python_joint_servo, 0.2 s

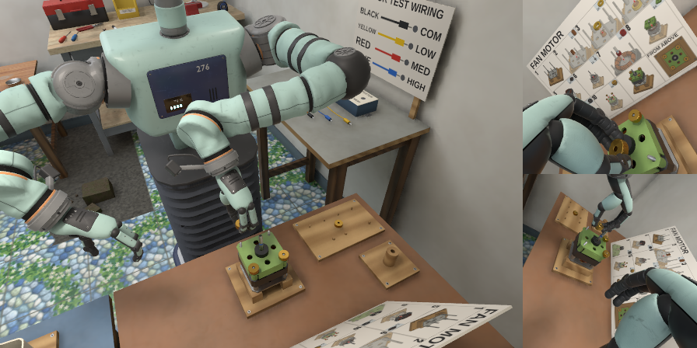R joints 42 86 -27 121 122 -70 3, 423 -254 212, 0 0 -100, 51 86 0, 65, tips 12 1 104, 20 78 105, 5 79 105. L joints 100 27 -81 109 103 -123 160, 441 -29 181, -1 1 -100, -96 -28 0, 13, tips 13 -24 104, 20 -50 105, 5 -50 105. Torso joints 244. Base. Camera 833 -146 664, -69 30 -66, 43 90 -5
right.servo_j([0.732, 1.501, -0.466, 2.119, 2.124, -1.226, 0.052])
right.gripper.move(0.065)
right.move_thumb(0.012, 0.001, 0.104)
right.move_index(0.020, 0.078, 0.105)
right.move_middle(0.005, 0.079, 0.105)
left.servo_j([1.739, 0.474, -1.412, 1.900, 1.794, -2.153, 2.798])
left.gripper.move(0.013)
left.move_thumb(0.013, -0.024, 0.104)
left.move_index(0.020, -0.050, 0.105)
left.move_middle(0.005, -0.050, 0.105)
torso.move(0.244)
base.move(0.000, 0.000, 0.000)

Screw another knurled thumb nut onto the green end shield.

right.servo_j([0.733, 1.499, -0.467, 2.120, 2.122, -1.226, 0.054])
right.move_index(0.020, 0.079, 0.105)
right.move_middle(0.005, 0.078, 0.105)
left.servo_j([1.689, 0.429, -1.440, 1.864, 1.721, -2.136, 2.813])
left.gripper.move(0.000)
left.move_thumb(0.014, -0.036, 0.101)
left.move_index(0.019, -0.045, 0.104)
left.move_middle(0.005, -0.044, 0.103)
